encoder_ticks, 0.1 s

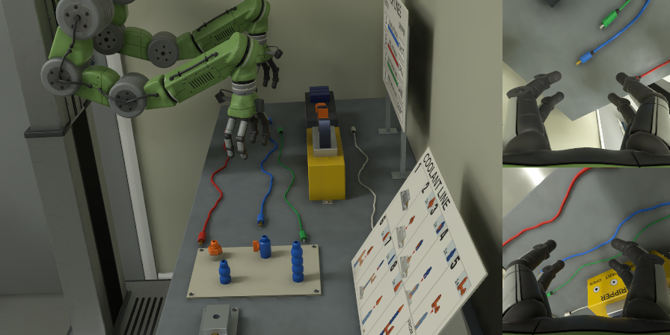R joints 3 -28 84 60 113 157 50, 450 -218 969, 0 1 -100, 51 86 1, 82, tips 18 -52 147, 18 45 146, -18 45 146, -18 -45 146. L joints 7 -25 83 57 65 -154 112, 461 244 967, 0 1 -100, -59 -81 0, 81, tips 18 52 146, 18 -45 146, -18 -45 146, -18 45 146. Torso joints 748. Base. Camera 593 -1754 1649, -8 90 -43, 100 6 -8
2087,1728,3000,2733,3331,3833,2614,82,18,-52,147,18,45,146,-18,45,146,-18,-45,146,2124,1767,2987,2699,2787,294,3327,81,18,52,146,18,-45,146,-18,-45,146,-18,45,146,748,0,0,2048

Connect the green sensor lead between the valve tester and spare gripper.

2173,1770,2975,2703,3368,3785,2675,65,18,-44,147,18,33,132,-18,33,132,-18,-33,132,2085,1786,2974,2676,2752,343,3208,62,18,43,145,18,-32,131,-18,-32,131,-18,32,131,750,0,0,2048
